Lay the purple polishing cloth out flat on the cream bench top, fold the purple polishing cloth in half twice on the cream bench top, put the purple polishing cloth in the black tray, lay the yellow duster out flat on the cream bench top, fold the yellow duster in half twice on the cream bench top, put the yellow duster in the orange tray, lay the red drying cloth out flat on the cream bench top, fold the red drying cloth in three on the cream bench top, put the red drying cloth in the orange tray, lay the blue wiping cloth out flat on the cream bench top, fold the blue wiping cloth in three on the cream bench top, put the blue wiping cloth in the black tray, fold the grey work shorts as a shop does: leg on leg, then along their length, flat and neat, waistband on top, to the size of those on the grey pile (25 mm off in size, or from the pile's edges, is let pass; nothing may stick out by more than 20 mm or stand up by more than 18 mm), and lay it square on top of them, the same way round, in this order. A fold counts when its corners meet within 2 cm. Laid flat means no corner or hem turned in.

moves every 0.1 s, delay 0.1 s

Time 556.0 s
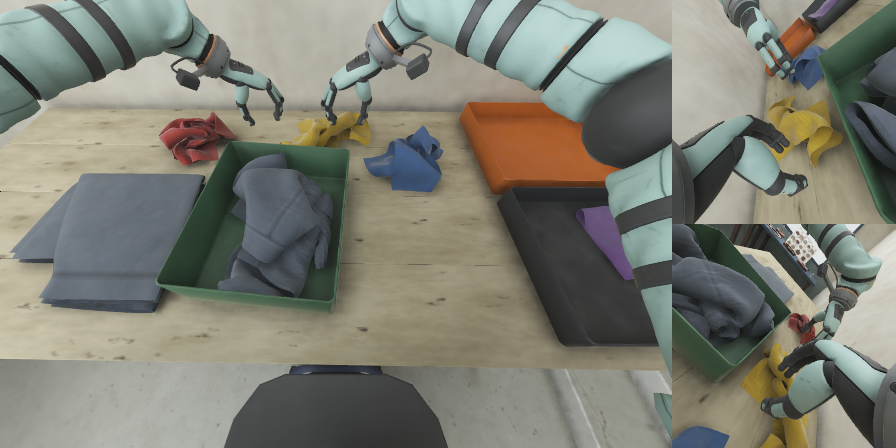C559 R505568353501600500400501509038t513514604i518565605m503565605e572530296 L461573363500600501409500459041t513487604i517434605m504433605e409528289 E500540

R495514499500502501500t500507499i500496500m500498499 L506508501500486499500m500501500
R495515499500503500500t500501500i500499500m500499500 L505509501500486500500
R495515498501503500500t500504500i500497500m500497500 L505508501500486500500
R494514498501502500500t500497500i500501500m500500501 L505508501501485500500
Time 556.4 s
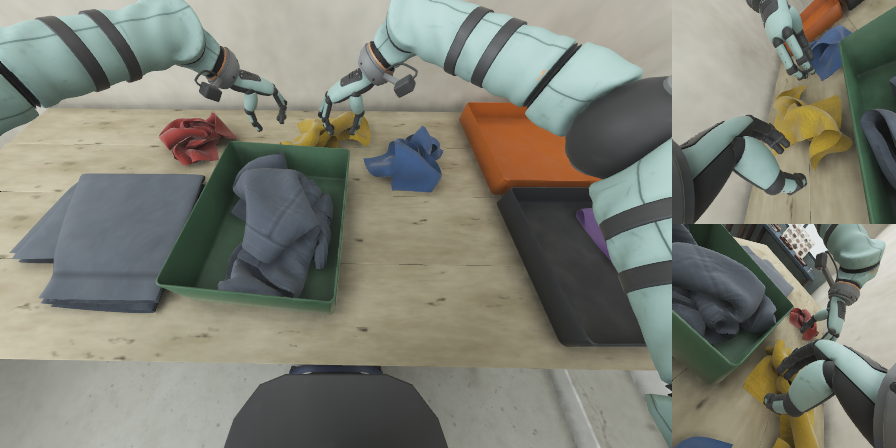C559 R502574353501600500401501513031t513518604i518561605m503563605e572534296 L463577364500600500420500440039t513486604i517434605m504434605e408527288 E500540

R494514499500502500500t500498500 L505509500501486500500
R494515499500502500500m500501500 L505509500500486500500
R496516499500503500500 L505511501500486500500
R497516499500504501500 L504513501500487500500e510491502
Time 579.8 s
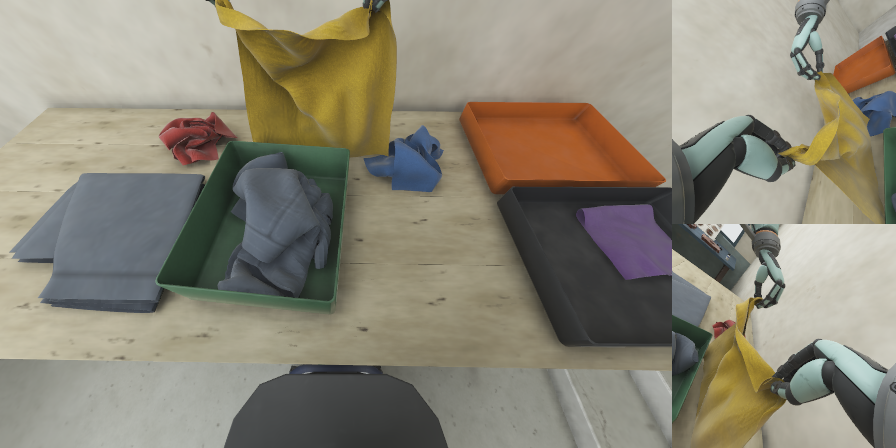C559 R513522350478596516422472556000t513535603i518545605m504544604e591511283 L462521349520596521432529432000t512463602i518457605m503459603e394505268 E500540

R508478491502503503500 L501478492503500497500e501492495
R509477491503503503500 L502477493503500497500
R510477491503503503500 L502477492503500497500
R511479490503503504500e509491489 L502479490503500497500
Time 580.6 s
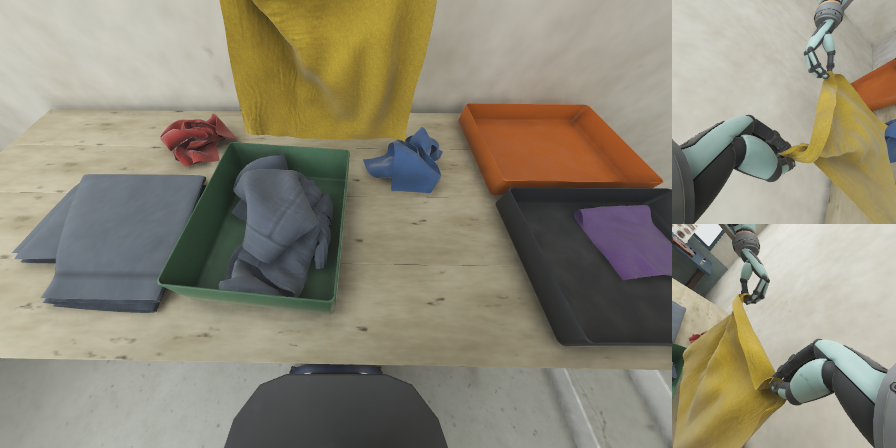C558 R521503343471591528431460560000t513535603i518545605m504544604e600505274 L463502343528591530436541435000t512463602i518457604m503459603e393500263 E500540

R512481484502502503500 L505482486503500497500
R512481484503503503500 L505482485503500497500
R511482485503503503500 L505481485503500497500
R509485488502502503500 L505485488502501498500
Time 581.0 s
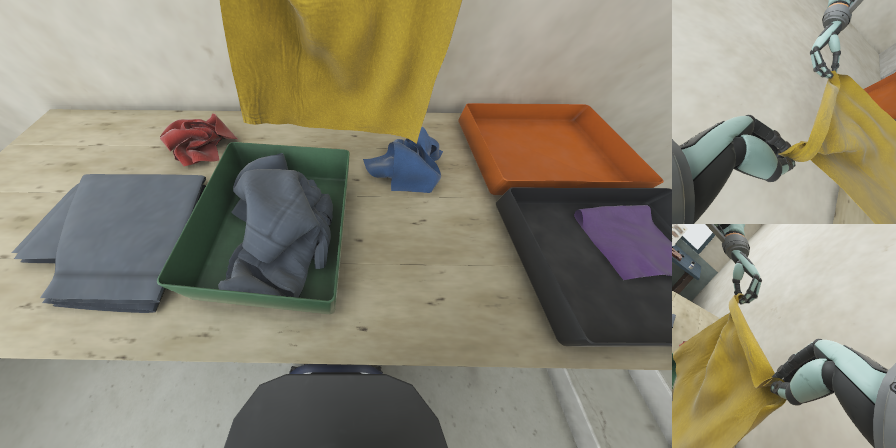C558 R527494337467589532435454561000t513535603i518545605m504544604e605504269 L466493337532588534438547437000t512463602i518457604m503459603e392498260 E500540

R506490492501501502500 L503490491502501498500
R503495496 L501495495501500499500
hold
hold
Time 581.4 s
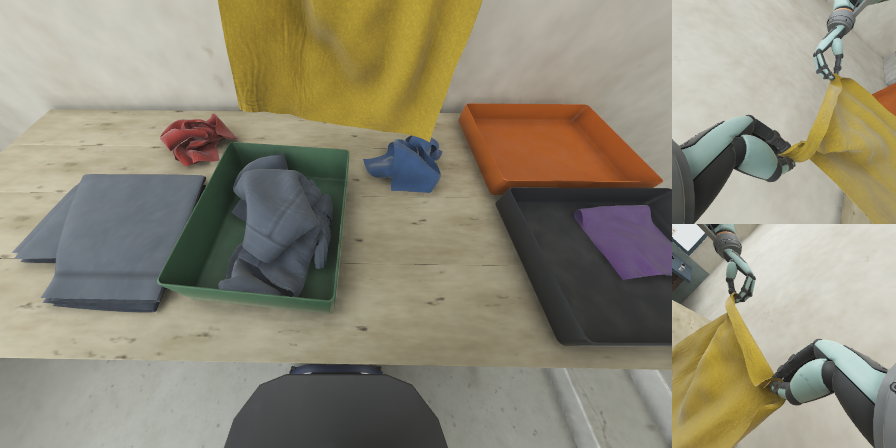C558 R530489334465587535438451561000t513535603i518545605m504544604e607503266 L467488333535586536439550439000t512463602i518457604m503459603e392497258 E500540

hold
hold
hold
hold
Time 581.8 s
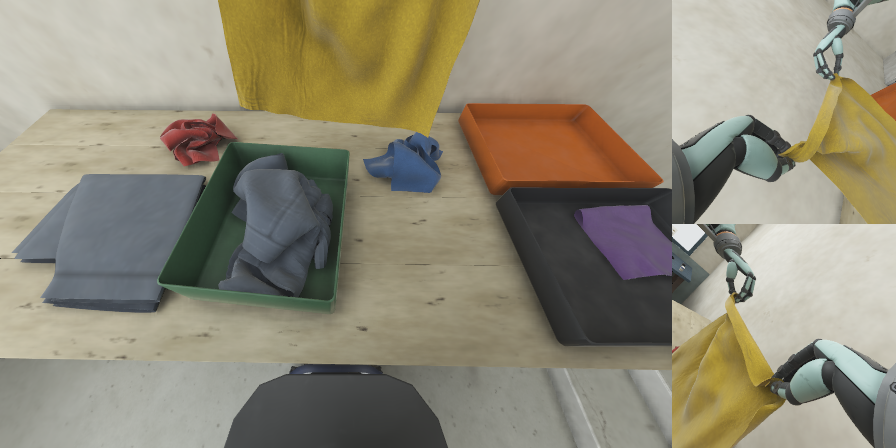C558 R529489334465587535438451561000t513535603i518545605m504544604e607503266 L467488333535587536439550439000t512463602i518457604m503459603e392497258 E500540

hold
hold
hold
R501500499501500500500
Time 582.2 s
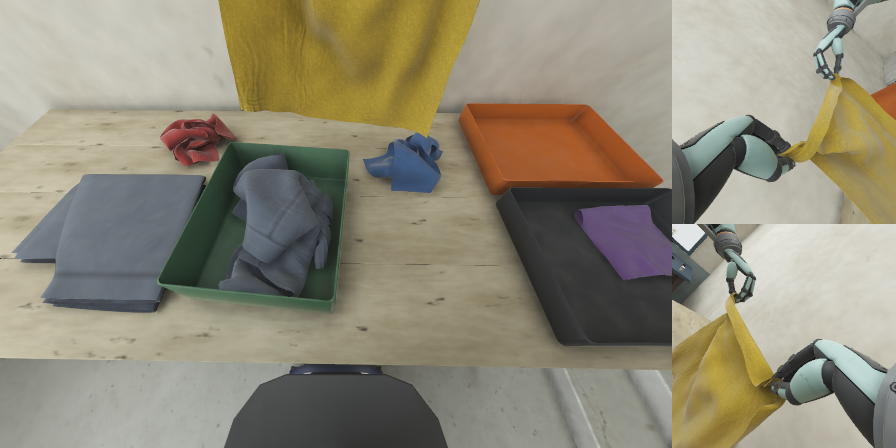C558 R529489334465587535438451561000t513535603i518545605m504544604e607503266 L467488333535587536439550439000t512463602i518457604m503459603e392497258 E500540

hold
hold
hold
hold
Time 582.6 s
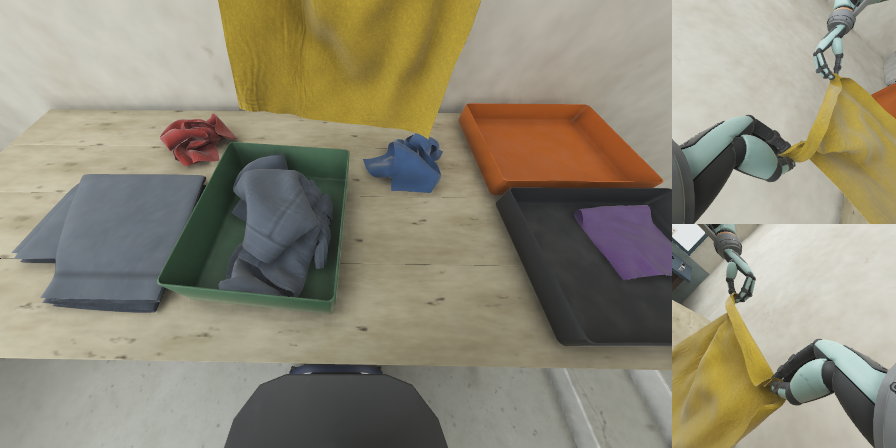C558 R530489334465587536438450560000t513535603i518545605m504544604e607503266 L467488333535587536439550439000t512463602i518457604m503459603e392497258 E500540

hold
hold
hold
hold
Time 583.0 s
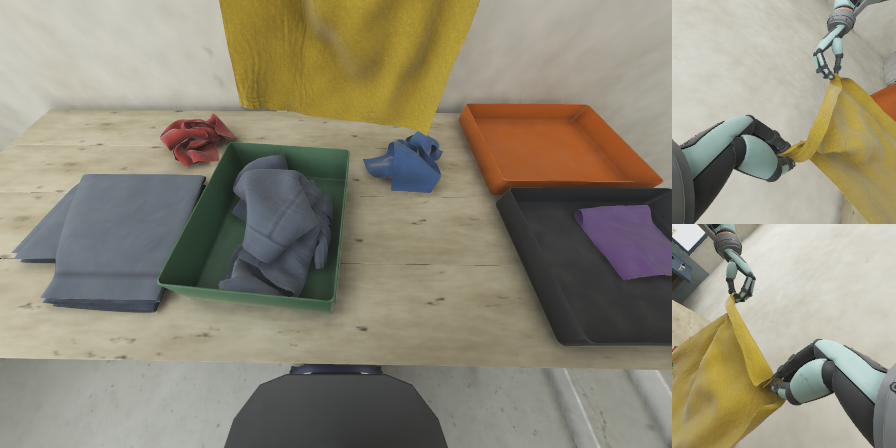C558 R530489334465587536438450561000t513535603i518545605m504544604e607503266 L467488333535587536439550439000t512463602i518457604m503459603e392497258 E500540

hold
hold
hold
hold
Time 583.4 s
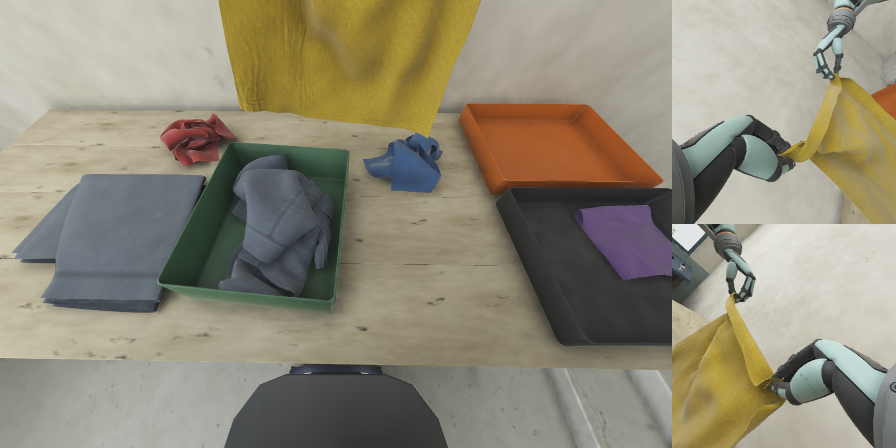C558 R530489334465587535438450561000t513535603i518545605m504544604e607503266 L467488333535587536439550439000t512463602i518457604m503459603e392497258 E500540

hold
hold
hold
hold
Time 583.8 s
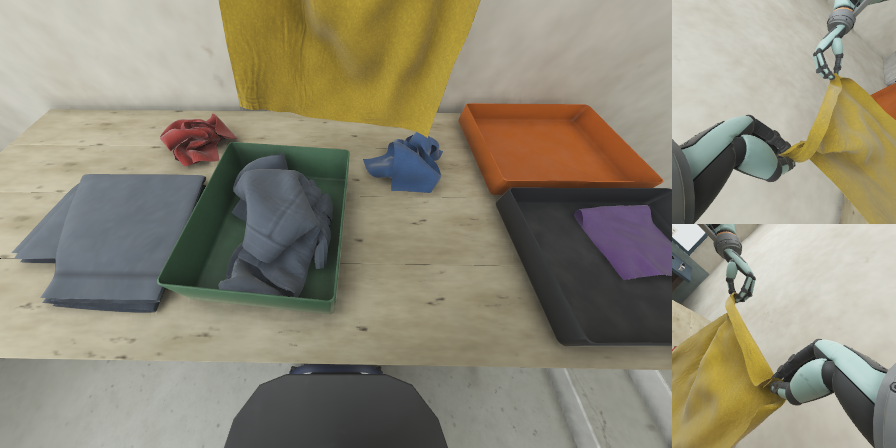C558 R530489334465587535438450561000t513535603i518545605m504544604e607503266 L467488333535587536439550439000t512463602i518457604m503459603e392497258 E500540

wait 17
B499499500
B494494500
B485486500
B476478500
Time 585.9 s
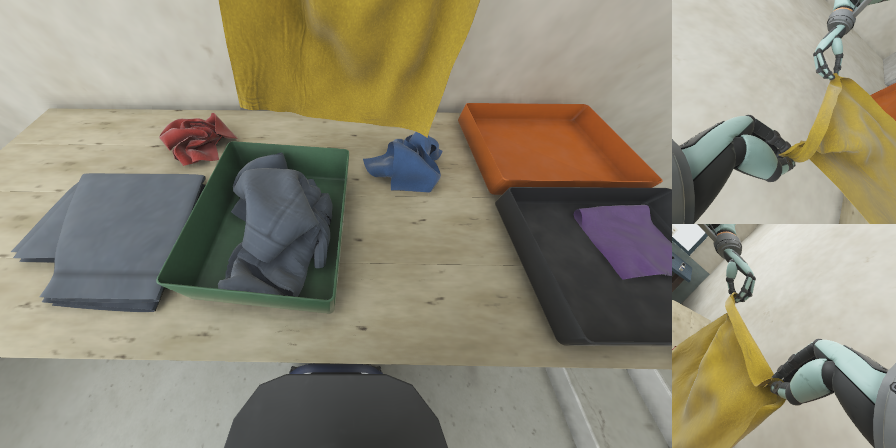C559 R530489334466587535438451561000t513535603i518545605m504544604e608503265 L467488333535587536439550439000t512463602i518457604m503459603e392497257 E500540

R505499493 B469470500
B462464500
B458460500
B456458500
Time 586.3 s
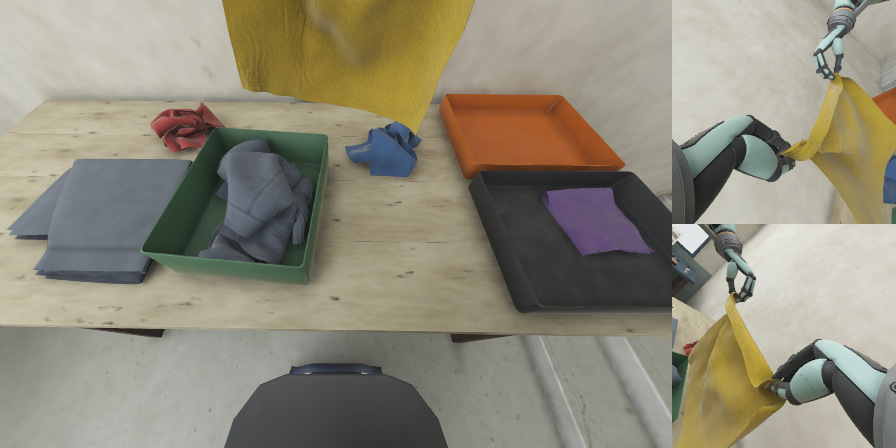C558 R530489333465587536438450561000t513535603i518545605m504544604e608503265 L467488333535586536439550439000t512463602i518457604m503459603e392497258 E500540

B455457500
L500501500 B456458500
B460462500
B465467500
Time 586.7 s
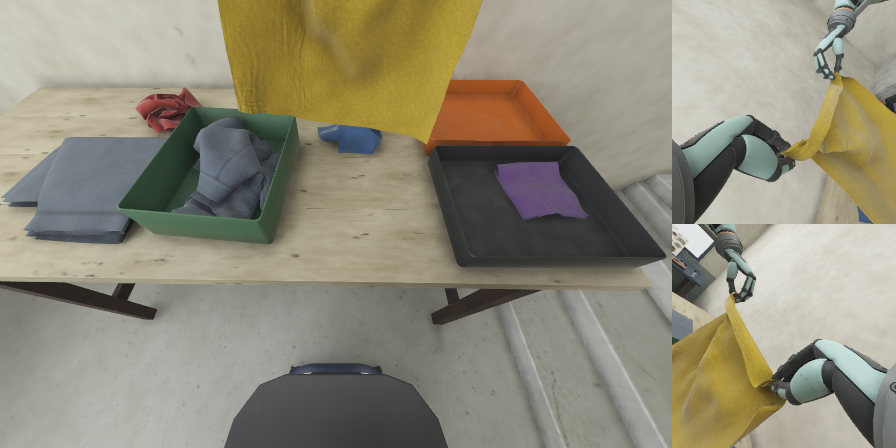C558 R530489334465587536438450560000t513535603i518545605m504544604e607503266 L467488333535587536439550439000t512463602i518457604m503459603e391497259 E500540

B472474500
B481482500
B490490500
hold
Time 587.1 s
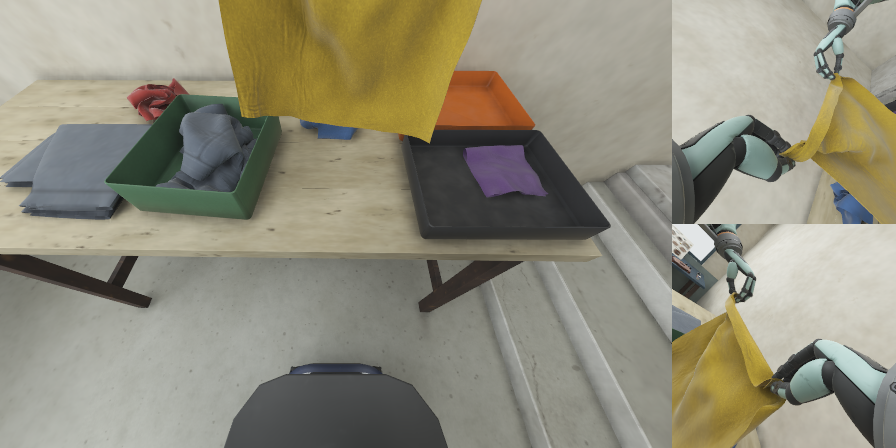C558 R530489334465587536438450560000t513535603i518545605m504544604e606503267 L467488334534587536439550439000t512463602i518457604m503459603e391497259 E500540

hold
hold
hold
hold
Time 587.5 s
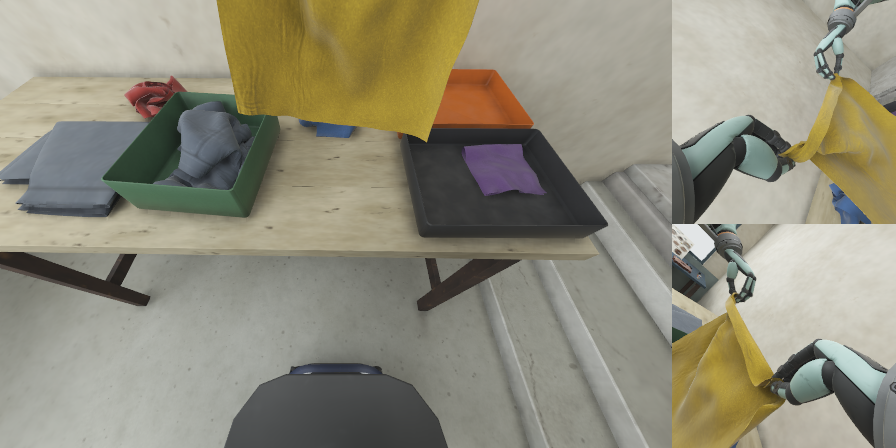C558 R530489334465587535438451561000t513535603i518545605m504544604e607503265 L467488334535587536439550439000t512463602i518457604m503459603e392497258 E500540

hold
hold
hold
hold
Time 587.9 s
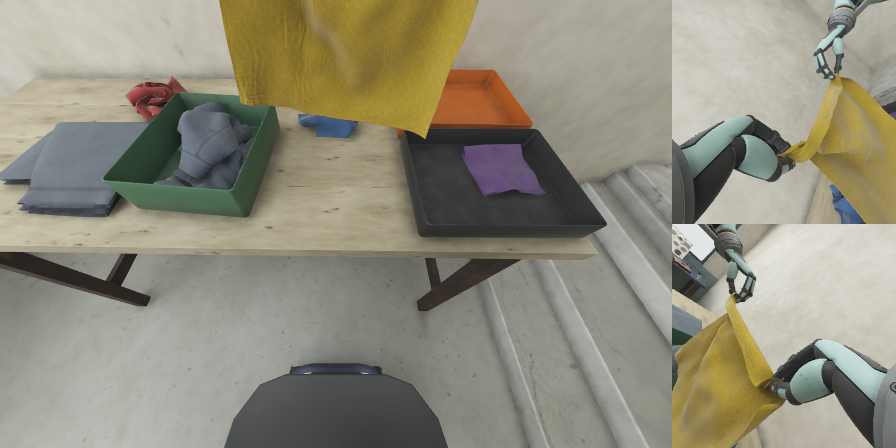C558 R530489334465587536438450561000t513535603i518545605m504544604e607503266 L467488333535587536439550439000t512463602i518457604m503459603e392497258 E500540

hold
R500501499 L500501498
R500502499 L500502499
R500502499e501496499 L500502500e500495499
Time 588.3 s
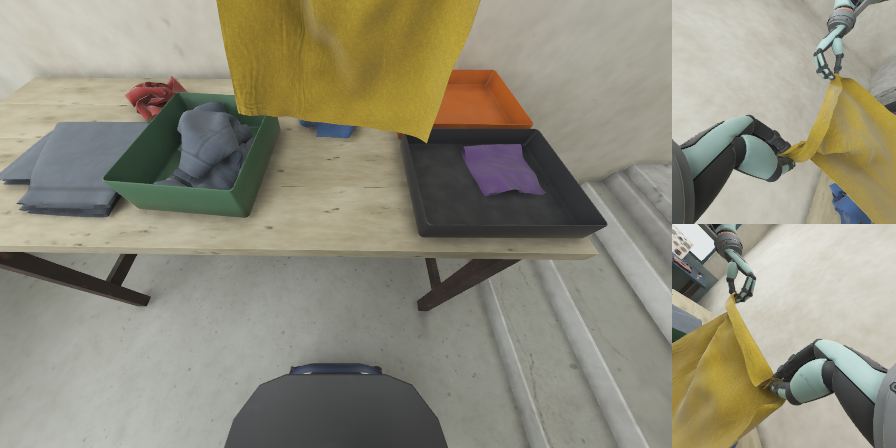C558 R530489334465587536438450561000t513535603i518545605m504544604e607503266 L467488333535587536439550439000t512463602i518457604m503459603e392497258 E500540

Re502492496 Le499490497
R500501498e503488495 Le498488496
Re503488495 L500503498e498487496
Re503486494 Le498484494
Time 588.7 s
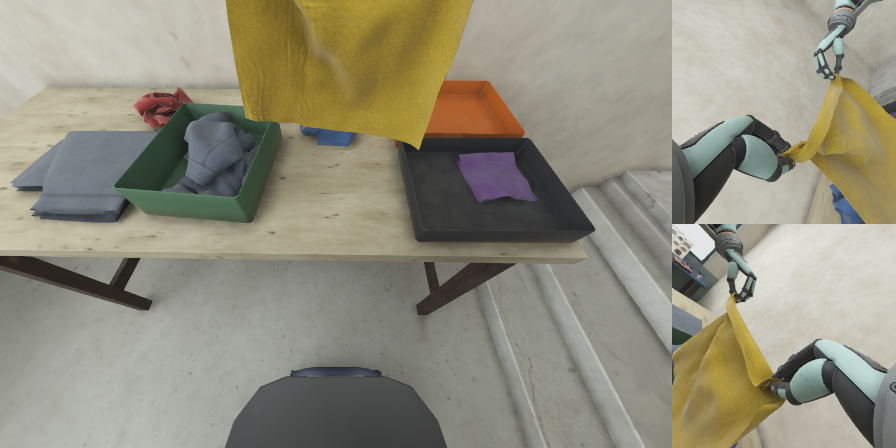C557 R530495337465587536438450560000t513535603i518545605m504544604e608506267 L467494336535586536439550439000t512463602i518457604m503459603e391499260 E500540

Re503485493 Le498483495
Re502484493 Le499482495
Re502484494 L500501499e499483495
R500501499e502485495 Le499483496
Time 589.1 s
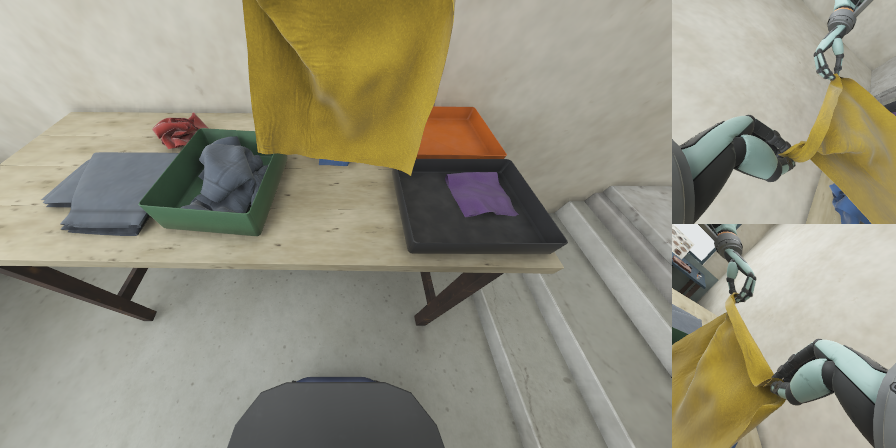C554 R529506343465587536438450560000t513535603i518545605m504544604e610510270 L467505343535586536439550439000t512463602i518457604m503459603e390503263 E500540

R500500499e501485495 L500500499e499484496
Re501487496 Le500486497
R500501499e500490497 Le500490498
Re500492498 L500500499e500492498
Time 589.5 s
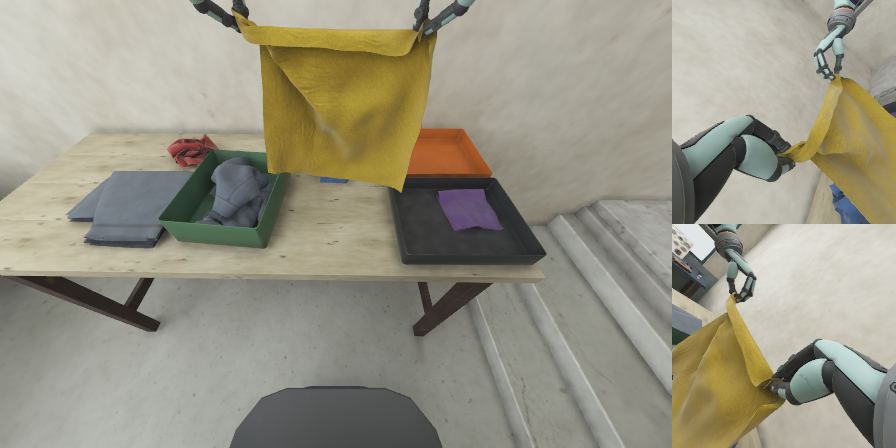C551 R530517349465587536438450560000t513535603i518545605m504544604e611514273 L467516349535586536439550439000t512463602i518457604m503459603e389507267 E500540

R500500499 L500499498
L500499498
hold
hold
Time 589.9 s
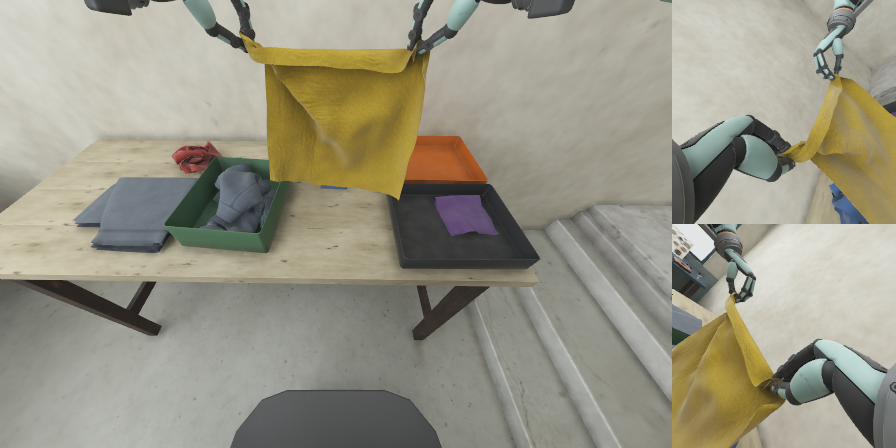C550 R529520351465587535438450561000t513535603i518545605m504544604e611515274 L467519350535587536439550439000t512463602i518457604m503459603e389508268 E500540

hold
hold
R500500498
hold
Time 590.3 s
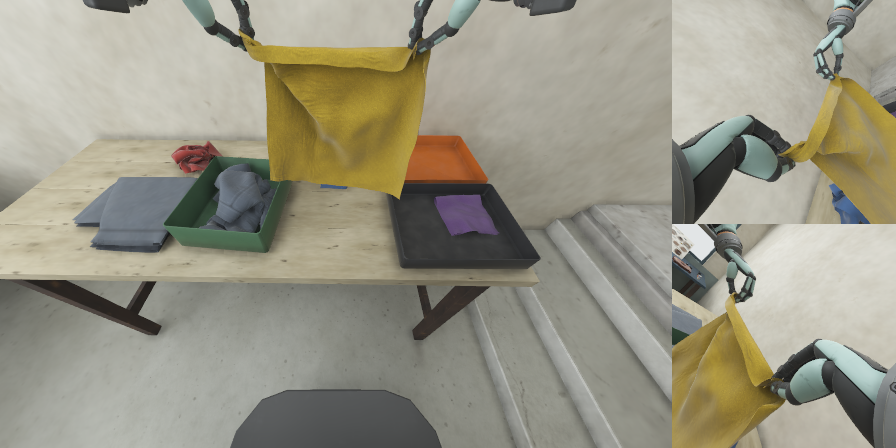C550 R529519351465587535438450561000t513535603i518545605m504544604e611515274 L467519350535587536439550439000t512463602i518457604m503459603e389508268 E500540

hold
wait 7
R500502494 L500504495
R500505489499501499500 L500509490499499501500
R500508484498501498500 L501513484498499502500
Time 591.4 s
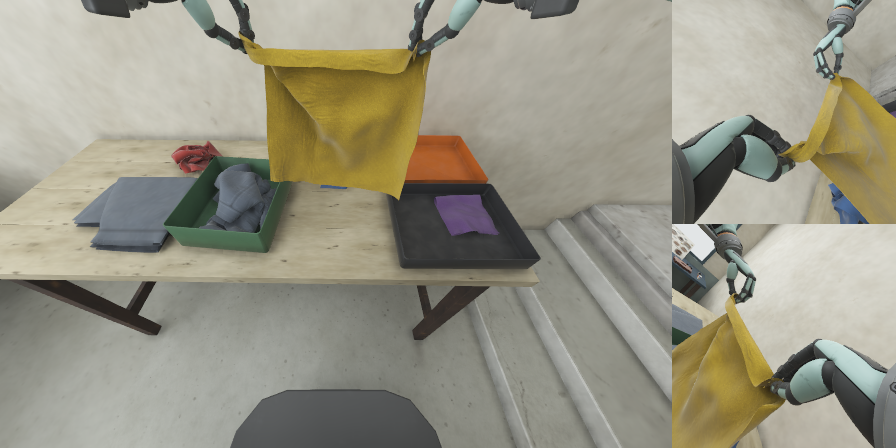C550 R529520349466587535438451561000t513535603i518545605m504544604e611515273 L467520349534587536439550439000t512463602i518457604m503459603e389508267 E500540

R499510480498501498500 L501517480498499502500
R499511478498502498500 L501519478498499502500
R500511479497502498500 L501519477497498502500
R500512479497501498500 L501519478497498502500e495497489
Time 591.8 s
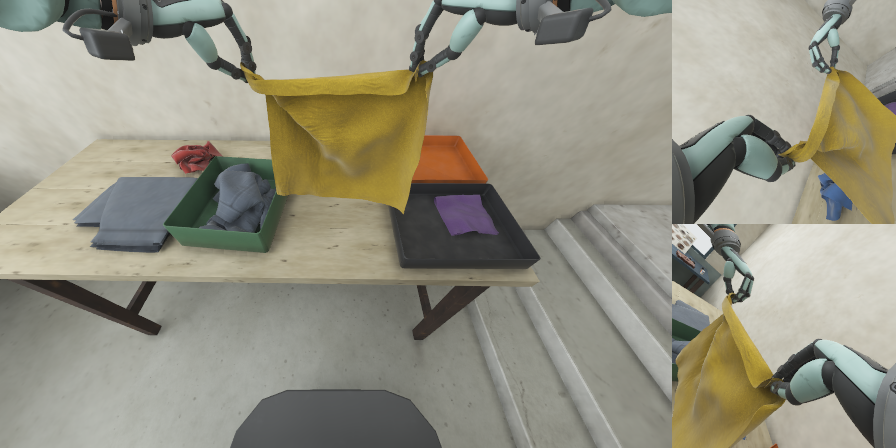C550 R529525341469589534438454564000t513535603i518545605m504544604e614515269 L468527341531589534439546436000t512463602i518457604m503459603e386508263 E500540

R500512479498501498500 L501519479498499502500
R499511479497502498500 L501519480497499502500
R498512480497502498500 L501520480497499503500
R499516481497501497500 L501522481497498503500
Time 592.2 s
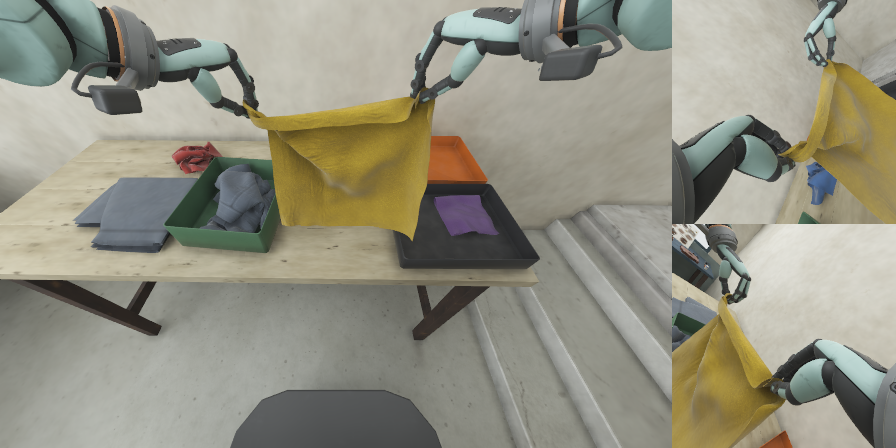C550 R529530332473591531439459567000t513535603i518545605m504544604e617514265 L468536332528591531439542433000t512463602i518457605m503459603e383508259 E500540

R500519482496501497500 L501523482496498503500
R500520482496502497500 L501522482496498503500
R499520482496502496500 L501522482496498503500
R498520483496502496500 L501522483496498503500
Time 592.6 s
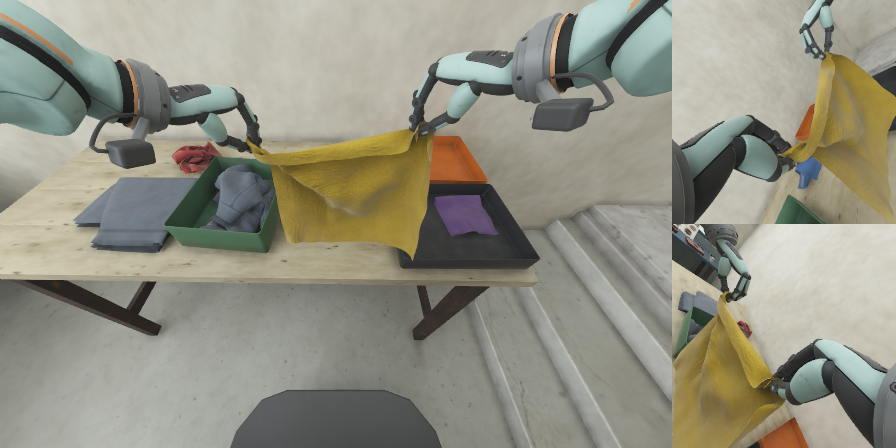C550 R529538324478594527439465571000t513535603i518545605m504544604e619514262 L468546324523593528440536429000t512463602i518457605m503459603e381509257 E500540

R498521484496502497500 L501522484496499503500
R499521483496502497500e500498498 L501522483496499504500
R500521483496501497500 L501521483496498504500
R500517486497501497500 L501517486497498502500
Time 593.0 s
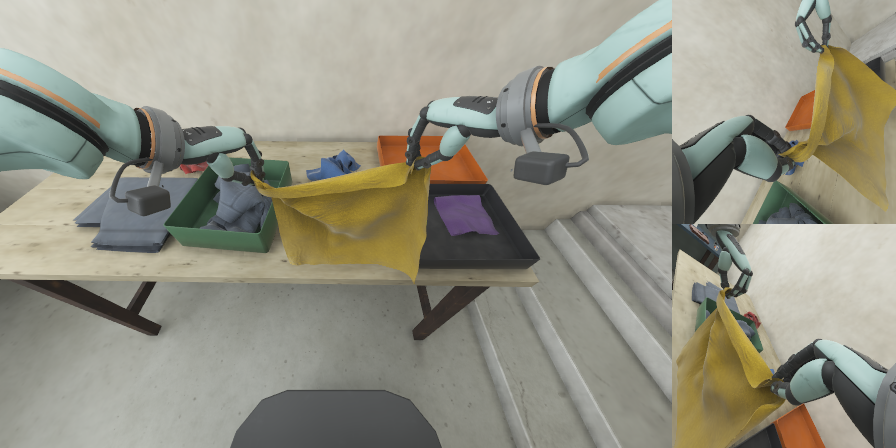C550 R529547317483596522439472574000t513535603i518545605m504544604e619514262 L468556317517596523440528425000t512463602i518457605m503459603e381510257 E500540

R500512490498501498500 L501512490497499502500
R500506495 L500506495
R500502498499500499500 L500502498
L500501499
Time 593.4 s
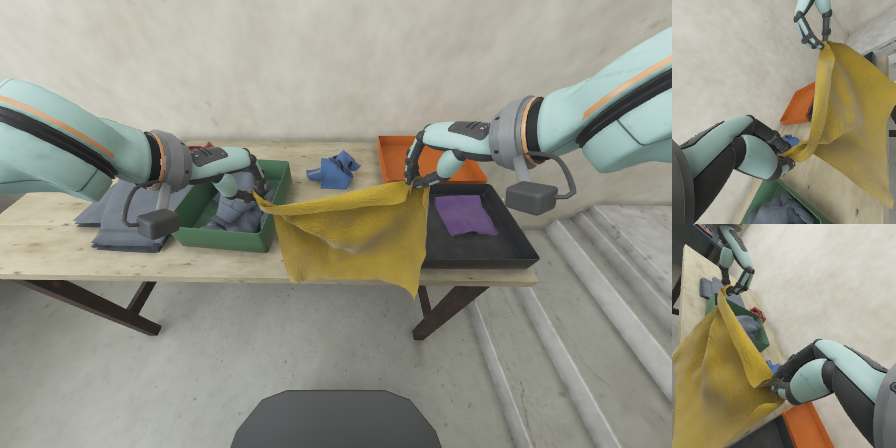C550 R529552314485597520440476576000t513535603i518545605m504544604e619515261 L468560314515597519440524423000t512463602i518457605m503459603e381510258 E500540

hold
hold
hold
hold
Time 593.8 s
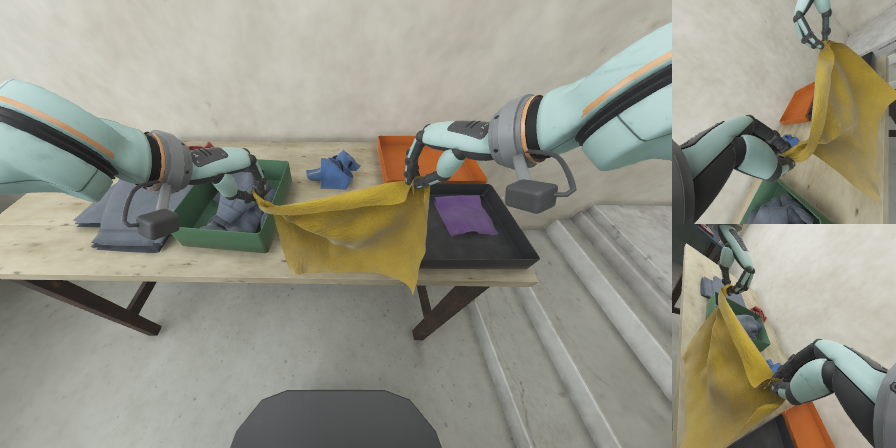C550 R529552314486597519439476576000t513535603i518545605m504544604e619515262 L468560314515597519440524423000t512463602i518457605m503459603e381510258 E500540

hold
hold
hold
hold
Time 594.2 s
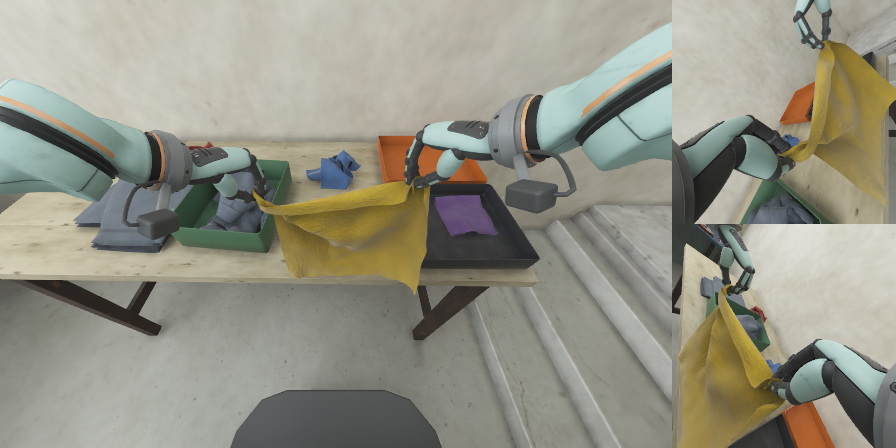C550 R529552314486597519439476576000t513535603i518545605m504544604e619515262 L468560314515597519440524423000t512463602i518457605m503459603e381510258 E500540

hold
hold
hold
hold
